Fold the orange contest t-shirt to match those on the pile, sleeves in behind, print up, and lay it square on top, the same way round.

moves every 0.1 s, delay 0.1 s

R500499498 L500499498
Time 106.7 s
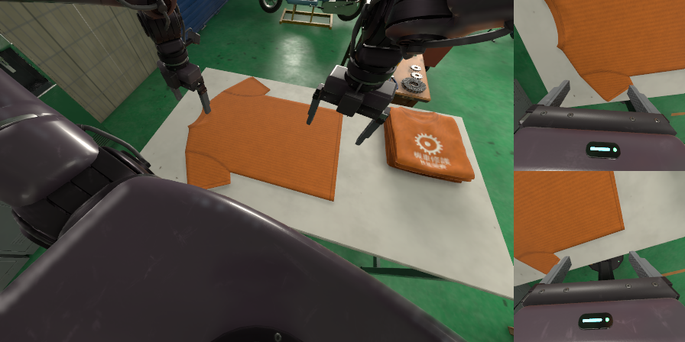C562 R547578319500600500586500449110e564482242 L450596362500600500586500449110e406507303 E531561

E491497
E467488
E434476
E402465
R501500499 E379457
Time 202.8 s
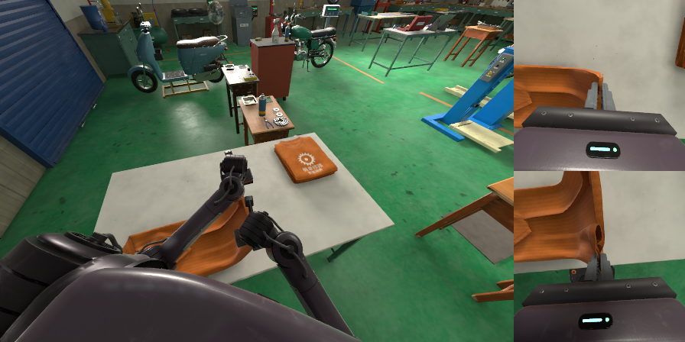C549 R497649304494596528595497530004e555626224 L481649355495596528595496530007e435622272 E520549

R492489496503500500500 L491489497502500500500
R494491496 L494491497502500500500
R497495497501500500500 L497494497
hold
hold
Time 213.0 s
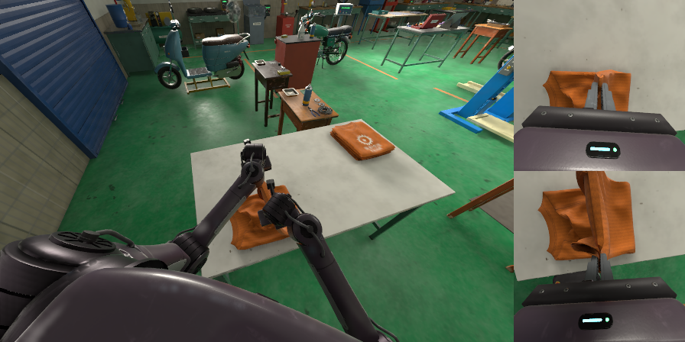C549 R517649322506593536595484525004e562625231 L501649372506593536595484526006e455621280 E520549

R489510498503502494500 L488509498504502494500
R492507498503502496500 L491507498503502495500
R495503498502501498500 L495503499502501497500
hold
L500499499
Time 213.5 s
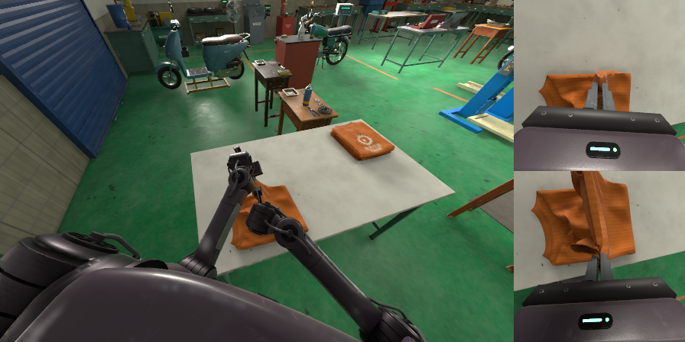C549 R512653321515590540594474521004e570621240 L496653372516590540594474521006e462624266 E520549

hold
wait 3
R501499499
R503500499 L502499499 B499501500
R504500500 L504499500 B498503500
R505499500500500499500 L505498500 B497504500
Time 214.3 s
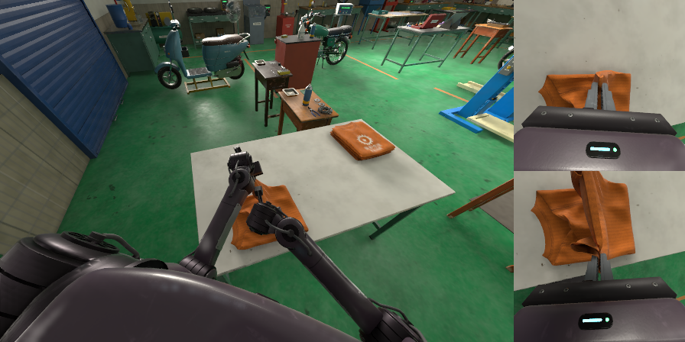C549 R513654321515590540594475522004e569621240 L496654372516590540594474521006e462624266 E520549

R506499500 L505498501 B496505500
R507499501 L507499501 B495507500
R509499502 L509499501 B494508500
R510500502 L510499502 B493508500
R511500502 L511499503 B493509500
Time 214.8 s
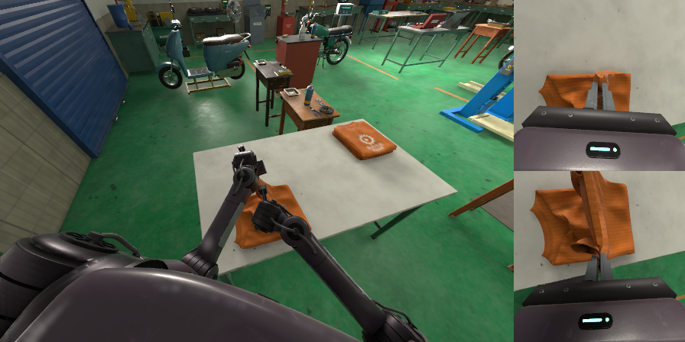C549 R517653323516590540594474522004e571621239 L500653373516590540594474522006e463624269 E520549

R512499502 L513499503 B492511500
R513499503 L513499503 B491511500
R513499504 L513499503 B491511500
R514499504 L514498503 B491512500
R515499503 L515499503 B491513500
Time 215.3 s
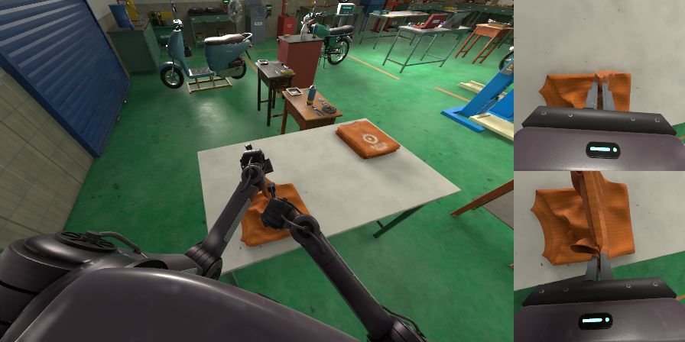C549 R524653325516590540594474522004e573621237 L507654375516590540594474522006e466622273 E520549

R515499503 L515499504 B490513500
R515499504 L515499504 B490513500
R515499504 L515498503 B490513500
R515499503 L515499503 B490513500
R515500503 L514499504 B490513500
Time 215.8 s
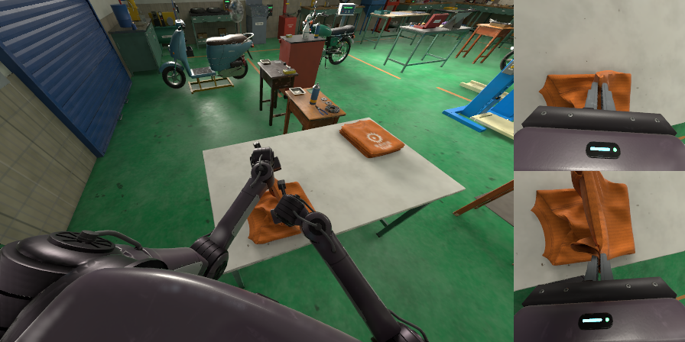C549 R532653328516590540594474522004e575622234 L516653378516590540594474521006e470620277 E520549

R514500503 L513499503 B491512500
R513499504 L513498503 B492511500
R513499503 L513499503 B492511500
R512499503 L512499503 B492510500
R510499502 L510499502 B493509500
